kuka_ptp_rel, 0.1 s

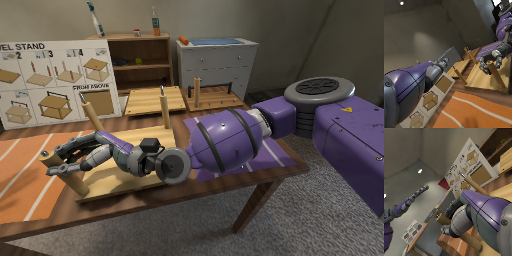R joints 127 24 -111 119 -47 -32 -145, 436 198 131, -31 95 -1, 95 31 7, 16, tips 15 29 124, 21 60 125, 4 59 125, -12 59 121. L joints 5 79 65 106 119 -70 -29, 466 379 204, 29 -24 -93, -71 59 -38, 29, tips 56 -104 74, 27 -143 97, 5 -153 102, -17 -145 98. Torso joints 209. Base. Head -12 40. Camera 227 -18 348, 75 -16 -64, -21 -98 0

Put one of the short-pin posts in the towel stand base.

R: PTP_REL {A1 -0.34, A2 -0.02, A3 -0.04, A4 -0.15, A5 -0.39, A6 0.00, A7 0.06}
R: GRIP(1.1)
L: GRIP(29.3)
